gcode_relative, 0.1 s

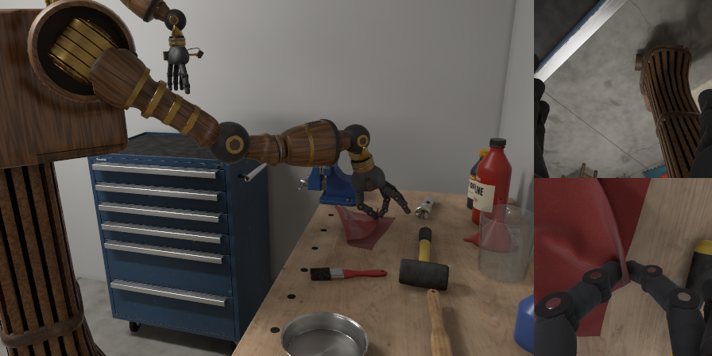R 768 -339 60, 32 -6 -94, 79 -53 30, 0, tips 0 -9 146, 23 78 145, 0 6 148, -23 78 145. L 435 369 377, 0 0 -100, 0 -100 0, 126, tips 0 76 145, 23 -74 147, 0 -74 147, -23 -74 147. Camera -19 -1232 534, 42 86 -30, 89 -45 -3

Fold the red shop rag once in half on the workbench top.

T1 G91 G1 X1.2 Y0.7 Z-0.1
T2 G91 G1 X0.6 Y0.4 Z0.0
